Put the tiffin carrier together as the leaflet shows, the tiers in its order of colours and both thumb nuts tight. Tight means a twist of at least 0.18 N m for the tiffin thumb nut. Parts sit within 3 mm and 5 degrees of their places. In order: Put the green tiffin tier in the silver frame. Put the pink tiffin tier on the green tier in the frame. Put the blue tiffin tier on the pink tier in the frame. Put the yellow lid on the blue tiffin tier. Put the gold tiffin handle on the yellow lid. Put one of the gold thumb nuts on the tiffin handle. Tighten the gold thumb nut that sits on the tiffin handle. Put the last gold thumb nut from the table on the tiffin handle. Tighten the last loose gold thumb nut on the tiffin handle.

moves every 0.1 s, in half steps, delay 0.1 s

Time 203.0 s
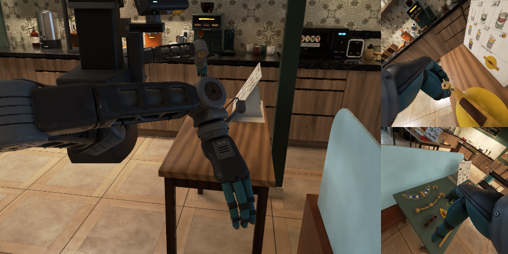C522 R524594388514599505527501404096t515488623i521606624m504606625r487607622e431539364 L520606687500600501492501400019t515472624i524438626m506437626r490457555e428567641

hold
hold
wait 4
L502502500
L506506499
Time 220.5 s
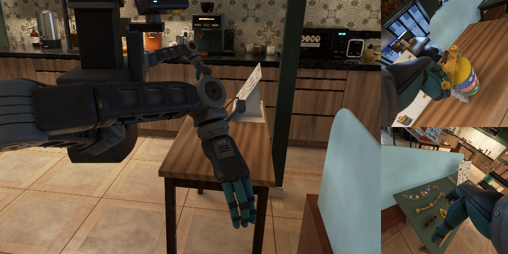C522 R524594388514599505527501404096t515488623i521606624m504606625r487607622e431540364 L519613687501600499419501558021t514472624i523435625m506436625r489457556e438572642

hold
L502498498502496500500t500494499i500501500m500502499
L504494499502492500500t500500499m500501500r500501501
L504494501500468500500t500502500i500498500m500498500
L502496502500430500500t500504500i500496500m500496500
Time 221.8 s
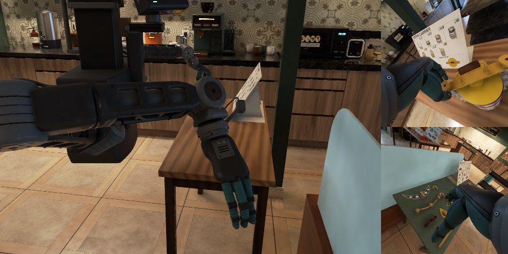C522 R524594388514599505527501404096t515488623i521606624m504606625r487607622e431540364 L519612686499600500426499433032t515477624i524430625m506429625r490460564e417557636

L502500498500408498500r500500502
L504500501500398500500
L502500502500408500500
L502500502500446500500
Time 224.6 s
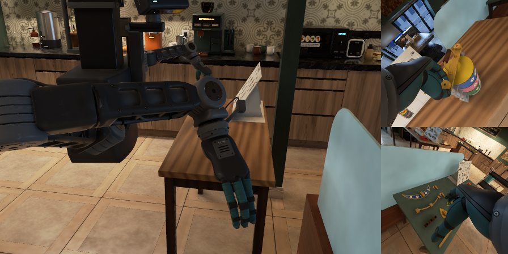C522 R524594388514599505527501404096t515488623i521606624m504606625r487607622e431540364 L519614687501600499417501556020t516471624i523435625m506437625r490458556e438572642

Lt499492498i500504499m500503499r500499500
hold
L498498500t499495499i500502499m500502499
L498492500500494500500t500499500i499500500m500501500r500501500
L498488500500470500500t500502500i499498500m500498500
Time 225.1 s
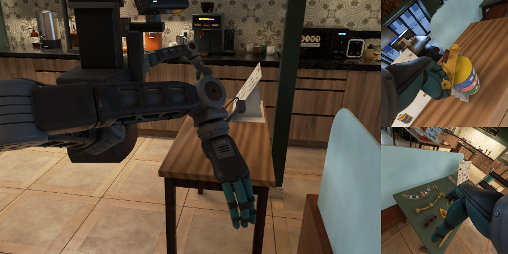C522 R524594388514599505527501404096t515488623i521606624m504606625r487607622e431540364 L519613687501600500417501556021t515472624i524435625m506436625r490457556e437572642

L498490502502430500500t500504500i500496500m500497500
L496496501502402500500t501505499i500494500m500493499r500501502
L497500497500398500500m500494499r500501505
L499500496498404498500t500502500i500497500m500496500r500501506
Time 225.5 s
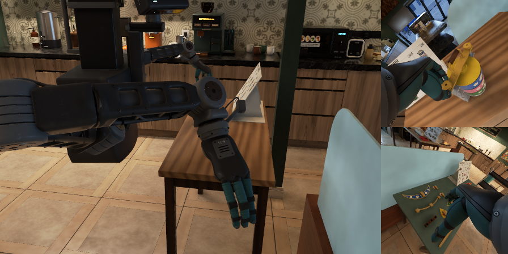C522 R524594388514599505527501404096t515488623i521606624m504606625r487607622e431540364 L518612687499600501400499501033t516477624i523429625m506430625r490458558e422566639

L503498497500410498500i501500500r500501506
L500498498500414498500i500501500r500501505
L502500498500416498500i500501500m500501500r500501504
L502500498500418498500
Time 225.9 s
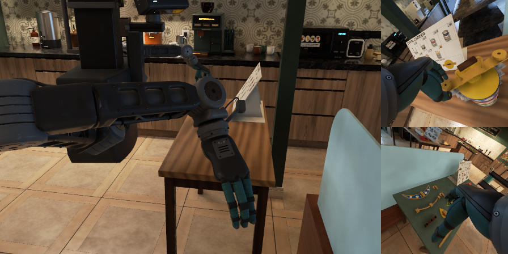C522 R524594388514599505527501404096t515488623i521606624m504606625r487607622e431540364 L519612687500600501414500450034t515478624i524429625m506428625r490460564e417556636

L502500498500418500500e522478501
L502498500498412500500
L502500500498400500500
L502498500500406500500e557524521
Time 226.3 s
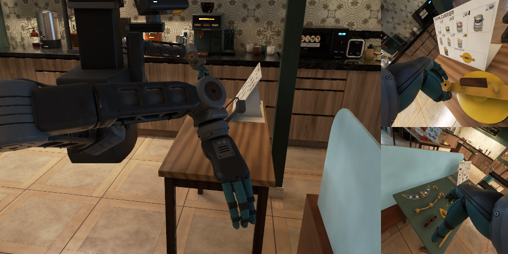C522 R524594388514599505527501404096t515488623i521606624m504606625r487607622e431540364 L519612686500600500457500410033t515478624i524429625m506429625r490460566e423553637

L502500500502442500500
hold
hold
hold
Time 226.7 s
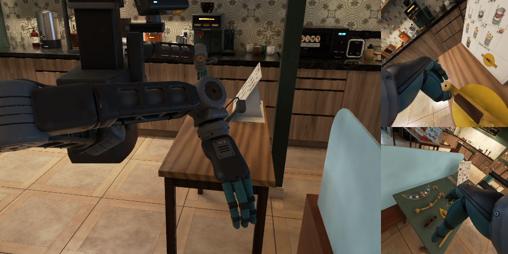C522 R524594388514599505527501404096t515488623i521606624m504606625r487607622e431540364 L519612687500600501490501400033t515478624i524429625m506429625r490460566e428556639

hold
hold
L500506500t500490500i500509500m500509500
L502510500500502500500t500488500i500511500m500511500
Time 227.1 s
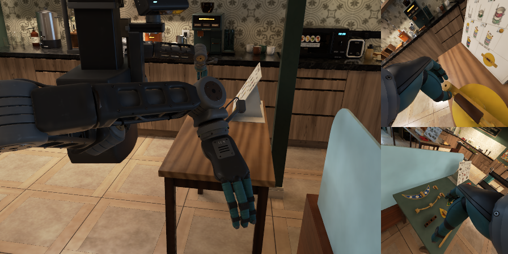C522 R524594388514599505527501404096t515488623i521606624m504606625r487607622e431540364 L519612686500600500490500400025t515474625i524433625m506433625r490460566e428556639

L502510500500504500500t500498500i500501500m500501500
L500506498500506500500t500495498i500500499m500501499r500500499
L500504498500508500500t501489497i499501499m500502498r500500497
L500500498500516500500t501489497i499504499m500505498
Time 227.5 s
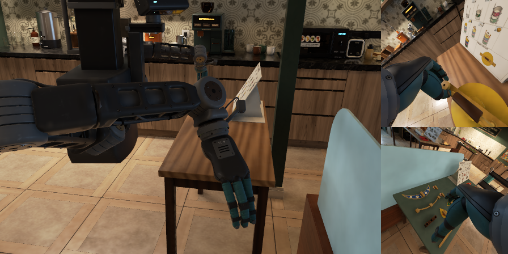C522 R524594388514599505527501404096t515488623i521606624m504606625r487607622e431540364 L520613686500600500486500401022t515471624i524434625m506434625r490460565e427556639

L500500498498548500500t500490497i499505499m500506498r500500497
L500500498498582500500t500492498r500500497
L498500500500594500500
L498500500500590498500t500491498r500500497
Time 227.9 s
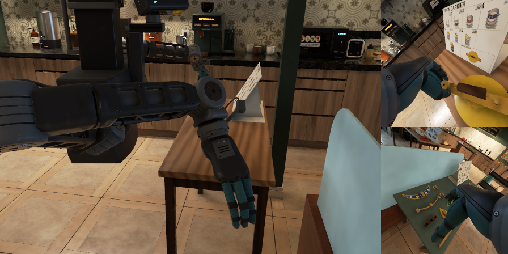C522 R524594388514599505527501404096t515488623i521606624m504606625r487607622e431540365 L519613686499600500443500418021t516471624i523435625m507434625r490460561e420553636

L498500500500584498500r500499497
L498500500500582498500t500490497
L500500500500582500500r500499498
L500500500500584500500
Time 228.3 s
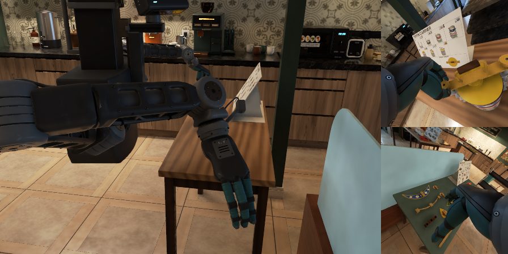C522 R524594388514599505527501404096t515488623i521606624m504606625r487607622e431540364 L519613686500600500405500469021t516471624i523435625m507434625r490459558e417559637

L502500500500590500500r500499498
L502500500500596500500
L502500500500604500500
L502500500500606500500r499499499
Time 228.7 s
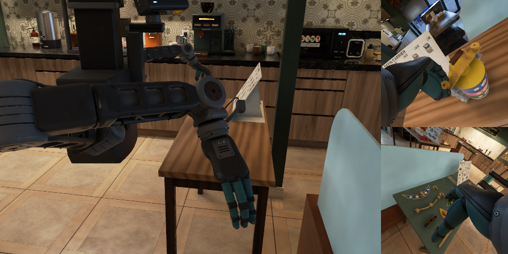C522 R524594388514599505527501404096t515488623i521606624m504606625r487607622e431540364 L519613686500600500404500526021t516471624i523436625m507435625r490458556e427569641

L502498500500574500500
L502500498500534500500
L500500498
hold
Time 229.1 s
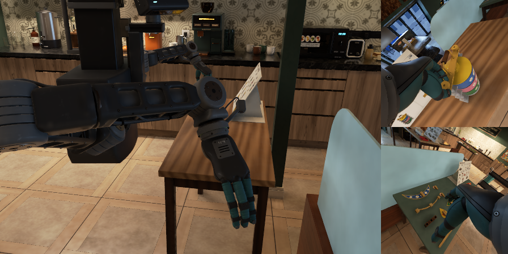C522 R524594388514599505527501404096t515488623i521606624m504606625r487607622e431540365 L519613687501600500418501557021t516472624i523436625m507435625r489457555e437572642

hold
L502494500502494502500t499494499i500502500m500503499
L502488502502482502500t500499500i500501500m500501500
L500490502500444500500t500502500i500498500m500498500
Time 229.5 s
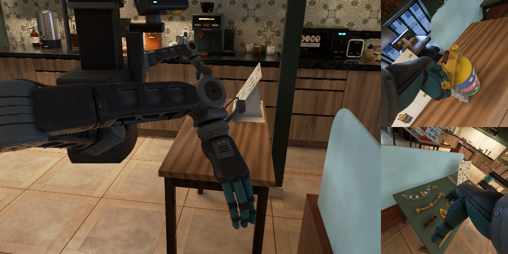C522 R524594388514599505527501404096t515488623i521606624m504606625r487607622e431540364 L519612687500600500415500553022t516473624i523436625m507435625r489457555e436571642

L497496503500410500500t500503500i500495500m500496500
L494500501500398500500t500503500m500495500
L496500499500402500500e431462479
L498500500500408500500t500501500
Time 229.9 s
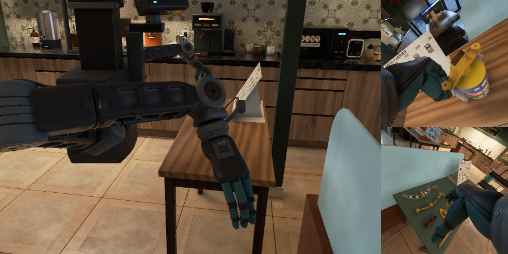C522 R524594388514599505527501404096t515488623i521606624m504606625r487607622e431540364 L519612687500600500400500491030t516476625i523431625m507431625r489457555e420564638

L500500498500412500500t500501500i500499500m500499500r500502504
L500500498500416500500i500499500m500499500r501502506
L502498498500416498500i500499500
L502500500500416498500e517470498
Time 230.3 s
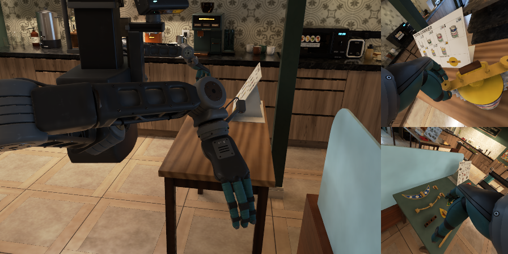C522 R524594388514599505527501404096t515488623i521606624m504606625r487607622e431540364 L519612686500600500428500431032t516477624i523430625m507429625r490459561e417554636

L504500501500414500500r500500503e529498508
L504500501500406500500t499500500r500500504
L503500503500398500500
L500500502502426500500
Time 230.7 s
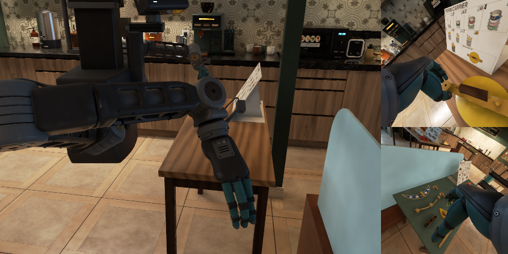C522 R524594388514599505527501404096t515488623i521606624m504606625r487607622e431540364 L520612687500600500484500401032t515477624i523430625m507429625r490459565e425555638

L500500502502466500500i500499500r500500501
hold
hold
hold
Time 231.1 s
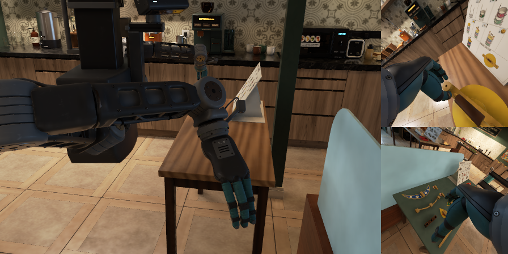C522 R524594388514599505527501404096t515488623i521606624m504606625r487607622e431540364 L519612687500600501491501400033t515477624i523429625m507429625r490459565e428556639

L500508498t500489500i500510500m500510500
L498512498498504502500i500511500m500511500
L498510498t500497500i500503500m500502500
L498504500500506500500t501496498m499499499
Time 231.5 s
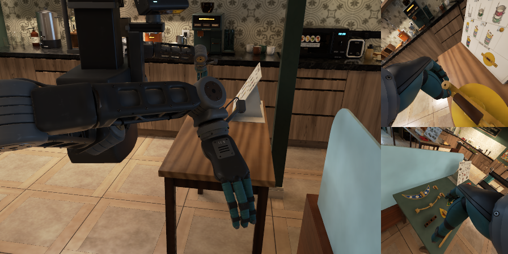C522 R524594388514599505527501404096t515488623i521606624m504606625r487607622e431540364 L519613687500600500489500401022t515473625i524436626m507436626r490459565e428556639

L498504498500508500500t501491497i499499499m499500498r500500497
L500502500500516500500t501489497i499502499m500503498
L500502500500548500500t500491498i499504499r500500497
L500500500500582500500t499491498i500506499m500505499r500500497
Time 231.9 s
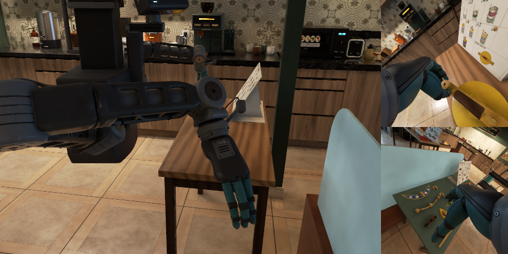C522 R524594388514599505527501404096t515488623i521606624m504606625r487607622e431540364 L519614686499600500467500406021t516470624i523434625m506434624r490459562e425555638

L498500500500594498500t500490498
L498500500500590498500t499491498r500500497
L498500500500584498500r500499497
L500500500500582500500
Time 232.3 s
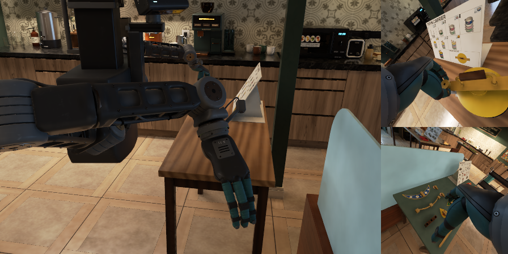C522 R524594388514599505527501404096t515488623i521606624m504606625r487607622e431540364 L519613687500600501418500443021t515470624i524434625m506434625r490459559e417554636

L500500500500582500500
L500500502500582500500r500499498
L500502502500588500500
L502502500500594500500
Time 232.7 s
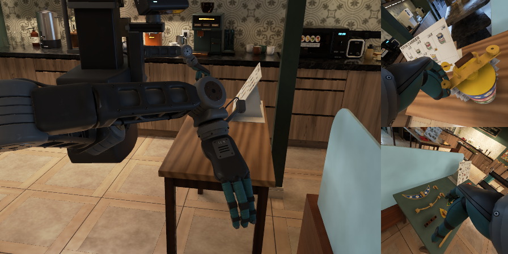C522 R524594388514599505527501404096t515488623i521606624m504606625r487607622e431540364 L519613687500600500400500498021t515470624i524434625m506434625r490458556e420564638

L502502500500602500500
L502502500500608500500
L502502498500580500500
hold
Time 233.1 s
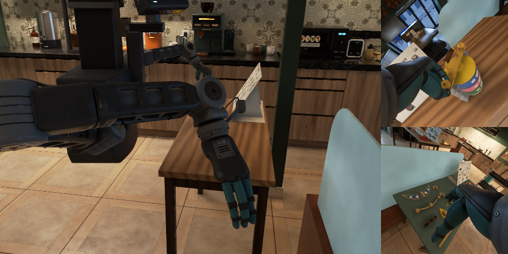C522 R524594388514599505527501404096t515488623i521606624m504606625r487607622e431540364 L519613687501600500417501556021t515471624i524435625m506435625r490457556e437571642

hold
hold
hold
L500494498500496500500t501494498i499502499m500503499
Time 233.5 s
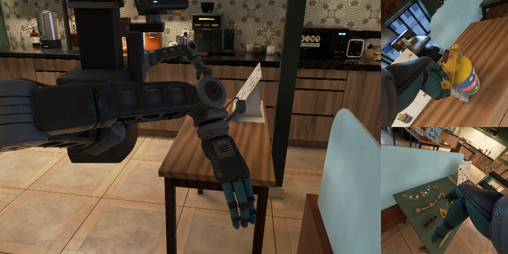C522 R524594388514599505527501404096t515488623i521606624m504606625r487607622e431540364 L519613687501600500417500556021t514471624i524435625m506435625r490457556e438571642

L500488498500484500500t500499500i500501500m500501500
L500490500500446500500t500502500i500498500m500498500
L500494502500410500500t500503500i500495500m500496500
L496500499500398500500t500505500i500494500m500494500r500501501e410468480
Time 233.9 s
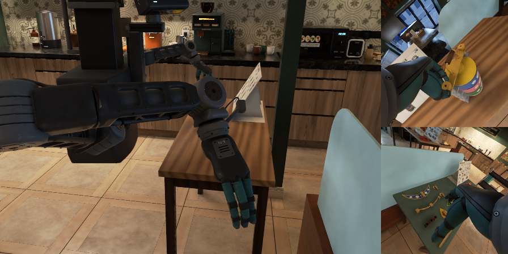C522 R524594388514599505527501404096t515488623i521606624m504606625r487607622e431540364 L519612687500600500401500516026t514474624i524432625m506432625r490457556e428568641

L498500500500402500500t501504500i500495500m500496500r500501505
L500500498500408498500i500498500
L500498498502412498500r500501506
L500498498500416498500r500501505
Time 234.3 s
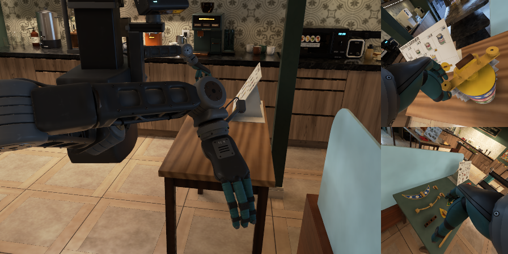C522 R524594388514599505527501404096t515488623i521606624m504606625r487607622e431540364 L519612686499600501411500455033t515477624i524429625m506430625r490459562e417559637

L502498498500416498500r500501504
L502500498500414500500e520476500
L502500498500412500500r500500501
L502500500500402500500r500500501e545518518
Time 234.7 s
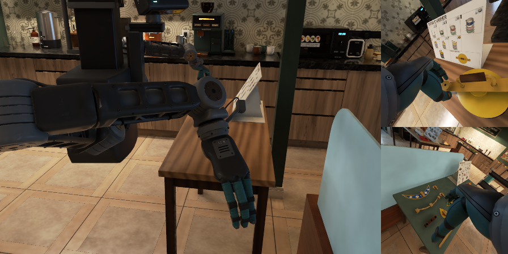C522 R524594388514599505527501404096t515488623i521606624m504606625r487607622e431540364 L519612686499600500452500412033t515477624i524429625m506430625r490460565e420553636

L502500502500398500500
L502500500500428498500
hold
hold
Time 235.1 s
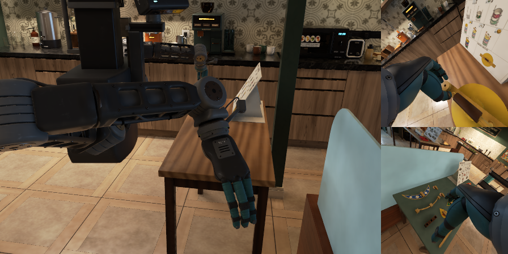C522 R524594388514599505527501404096t515488623i521606624m504606625r487607622e431540364 L520612686501600500491500400033t515477624i524429625m506430625r490460566e428557639

L500500502500500502500
hold
L500500500
L498502500t500489500i500511500m500511500
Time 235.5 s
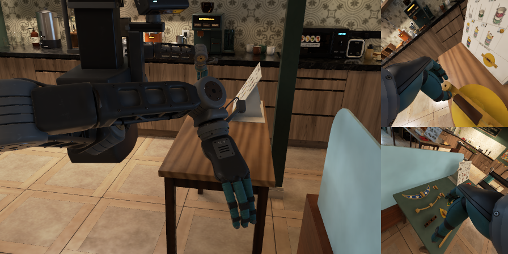C522 R524594388514599505527501404096t515488623i521606624m504606625r487607622e431540364 L520612687500600500491500400033t515477624i524429625m506430625r490460566e428557639

L497506503500502500500
L499506504500504500500t500497500i500503500m500501500
L499506504500506500500t501495498i499499499m500499499r500500499
L500506502500506500500t501489497i499500499m500500499r500500497
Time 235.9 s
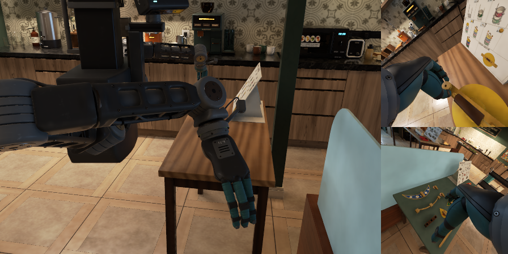C522 R524594388514599505527501404096t515488623i521606624m504606625r487607622e431540364 L520613687500600500488500401023t515473625i523435625m506435625r490460566e428557639

L498502502500508500500t501488497i499503499m500504499
L498500502500530500500m500503499r500500497
L500500502500568500500t501488497i500505499m500504499r500500497
L498500502500592500500
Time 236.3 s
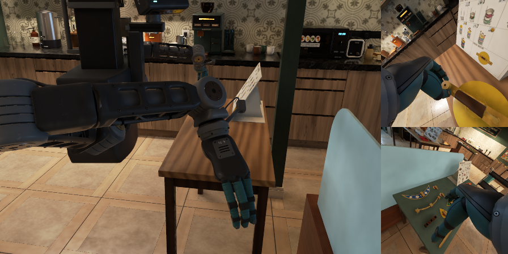C522 R524594388514599505527501404096t515488623i521606624m504606625r487607622e431540364 L519613687499600500458500409020t516471624i524435625m506436625r490460562e424555638

L498500502500594498500r500500497
L498500502500588498500t499489497m500504498r500500497
L500500502500584498500
L500500502500582500500r500499497
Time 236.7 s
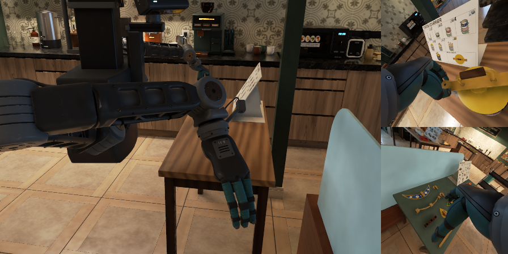C522 R524594388514599505527501404096t515488623i521606624m504606625r487607622e431540364 L519613687500600500414500449020t516470624i524435625m506436625r490460558e417556636

L498500502500584500500
L500500502500588500500
L500500502500592498500t499491497r500499499
L502500502500600500500
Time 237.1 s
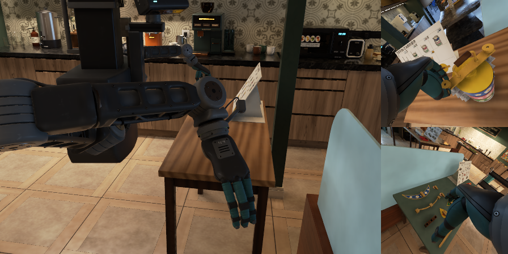C522 R524594388514599505527501404096t515488623i521606624m504606625r487607622e431540364 L519613687500600501400500500020t516470624i524434625m506435625r490458556e422565639

L502500502500608500500
L502500500498594500500
L502500500498554500500
hold
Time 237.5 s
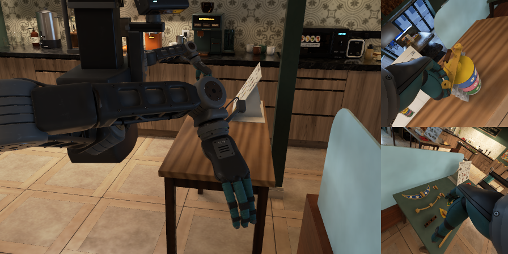C522 R524594388514599505527501404096t515488623i521606624m504606625r487607622e431540364 L519613687501600500418501557020t516470624i524434625m506436625r490458556e438572642

hold
hold
L500494498500494500500t499493499i499505499m500503499r500499500
L500490498500482500500t499497500i500502500m500501500
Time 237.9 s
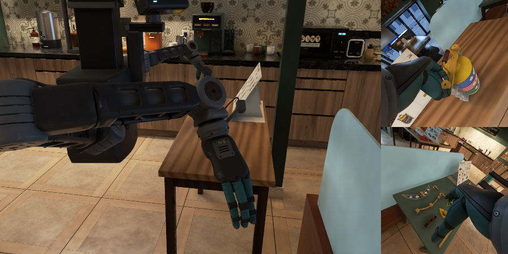C522 R524594388514599505527501404096t515488623i521606624m504606625r487607622e431540364 L519613687500600500417500556020t516471624i524435625m506436625r490458556e438572642

L498490498500446500500t500501500i500499500m500499500r500501500
L498494500500410500500t501502500i500496500m500497500r500501500
L496496499500398500500t501503499i500495500m500495500e405468477
L497500497500402500500
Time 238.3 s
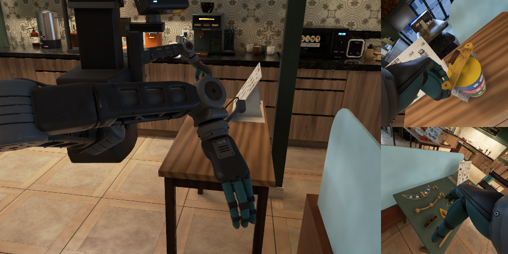C522 R524594388514599505527501404096t515488623i521606624m504606625r487607622e431540364 L519612687500600500400500499027t516474624i524431625m506431625r490458556e423566640

L498500498500408498500
L500500498500412498500t500502500m500499500r500501504
L502498498500416498500m500499500r500501505
L502498498500416500500t500502501r500501505e506456491
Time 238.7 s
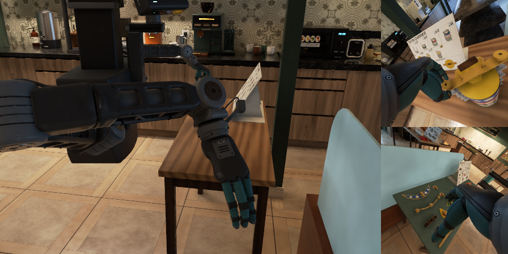C522 R524594388514599505527501404096t515488623i521606624m504606625r487607622e431540364 L519612687500600500414500448031t515476624i524430626m506430625r490459559e417557636

L502500498500414500500r500501506
L502500500500412500500i499499500e529496508
L504502501500402500500r500500504
L503500503500398498500
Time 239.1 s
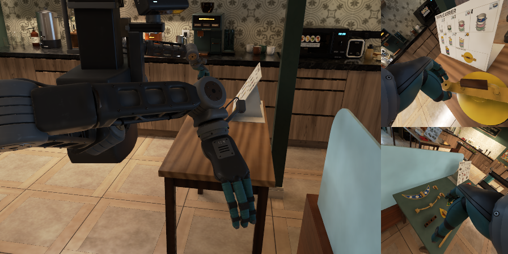C522 R524594388514599505527501404096t515488623i521606624m504606625r487607622e431540364 L519612686500600500469500405033t515477625i524429626m506430625r490460565e422554637

L502500502502428498500
L500498502500468500500
L498500500
hold
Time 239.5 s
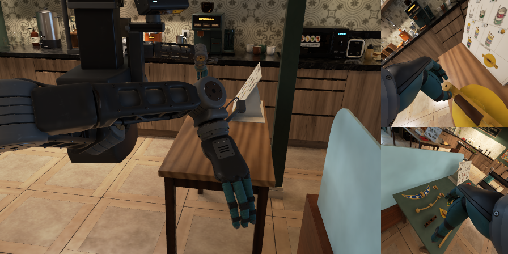C522 R524594388514599505527501404096t515488623i521606624m504606625r487607622e431540364 L519612687500600500492500400033t515477625i523429626m506430625r490460566e428557639

hold
hold
L498506500500502500500t500494500i500506500m500505500
L497512497500504500500t500498500i500503500m500501500
L497510497500506500500t500493498i500503499m500502499r500500499
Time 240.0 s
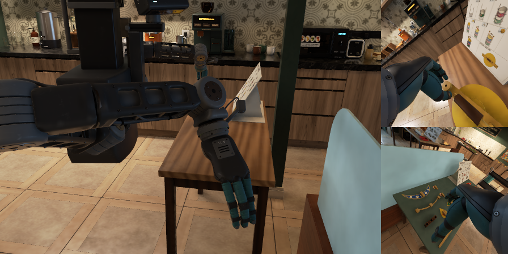C522 R524594388514599505527501404096t515488623i521606624m504606625r487607622e431540364 L519612687500600500491500400028t515475625i523431626m506432625r490460566e428556639

L498506500500506500500t500495500i500506500m500504500r500500501
L500500500500506500500t500496500i500501500m500504500
L502498500500514500500t500502501m500498501r500500501
L500500498500548500500t500497499i500501499m500498500r500500499
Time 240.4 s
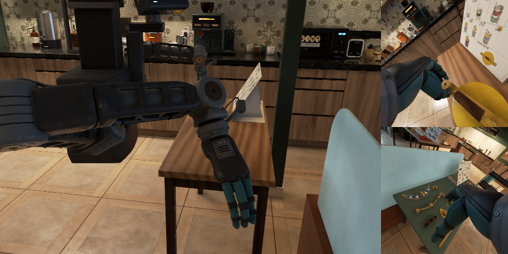C522 R524594388514599505527501404096t515488623i521606624m504606625r487607622e431540364 L519613686500600500484500401023t515471625i524432626m506435625r490460567e427556638

L498500498500584500500t500493498i499504499m500501499r500500497
L496498499500596500500t500491497i499505498m500504498e448496485
L498498500500590498500r500500497
L500500500500584498500t500492498i499508498m500506498r500500497
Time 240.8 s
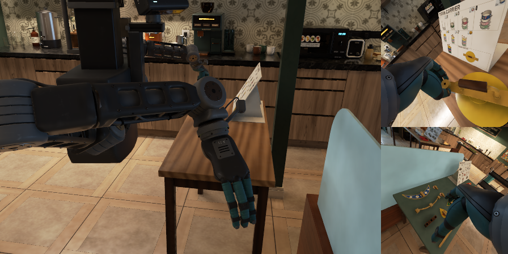C522 R524594388514599505527501404096t515488623i521606624m504606625r487607622e431540364 L519613686499600500438500422021t516469624i523432625m506433625r490460564e418555636

L498498500500582498500r500500497
L500498500500582500500r500500497
L500500500498582500500r500500497
L500500500498588500500m500505499
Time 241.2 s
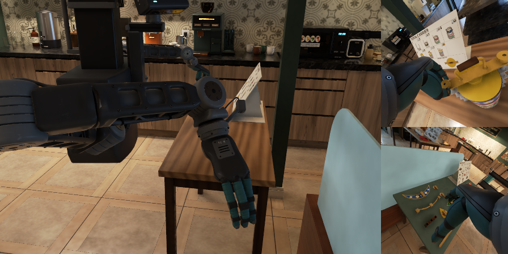C522 R524594388514599505527501404096t515488623i521606624m504606625r487607622e431540364 L518613687500600501405500468021t515469624i523433625m506434625r490460560e418562637

L500500500500594500500r500499497
L502500498500602500500
L503500497500608500500
L503500497500580500500i500506499r500499499
